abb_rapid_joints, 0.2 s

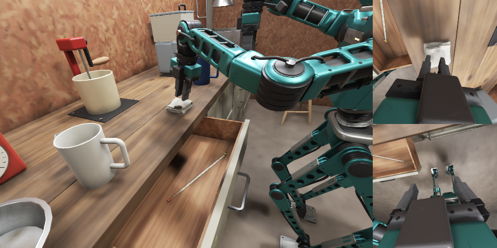R joints 113 0 -85 76 -69 100 -101, 403 72 338, 0 0 -100, 0 -100 0, 94. L joints 80 40 -61 76 72 -94 104, 596 263 228, 27 -6 -96, 92 -27 27, 22. Torso joints 141. Camera 311 781 462, 40 -75 -52, -90 -43 -8
T_ROB_R: MoveAbsJ [112.8,0.4,-84.8,76.3,-68.8,100.0,-101.1], vmax, fine, tool0;
T_ROB_R: g_MoveTo 94.0;
T_ROB_L: MoveAbsJ [80.2,39.7,-61.5,75.6,71.6,-94.1,104.5], vmax, fine, tool0;
T_ROB_L: g_MoveTo 22.5;
Set_torso [141.1];

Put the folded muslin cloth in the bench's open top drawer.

T_ROB_L: MoveAbsJ [80.0,39.5,-61.3,76.2,70.9,-95.1,110.1], vmax, fine, tool0;
